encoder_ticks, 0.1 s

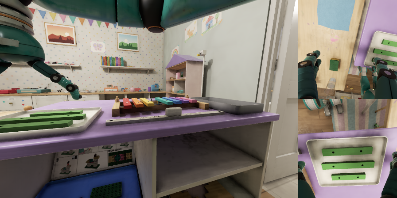R joints 135 21 -78 75 102 -91 2, 472 136 843, 0 0 -100, 14 99 0, 126, tips 0 -101 126, 12 102 129, -12 103 129. L joints 122 84 -65 82 -80 109 -61, 560 368 943, 0 0 -100, 0 -100 0, 126, tips 0 75 145, 12 -74 147, -12 -74 147. Torso joints 298. Camera 171 -35 881, 92 -38 -13, -38 -93 0
3582,2286,1159,2905,3204,1013,2068,126,0,-101,126,12,102,129,-12,103,129,3437,2999,1308,2978,1142,3283,1355,126,0,75,145,12,-74,147,-12,-74,147,298

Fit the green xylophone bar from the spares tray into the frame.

3572,2285,1155,2912,3195,1021,2071,126,0,-102,126,12,102,129,-12,103,129,3438,2999,1308,2978,1141,3283,1355,126,0,75,145,12,-74,147,-12,-74,147,298
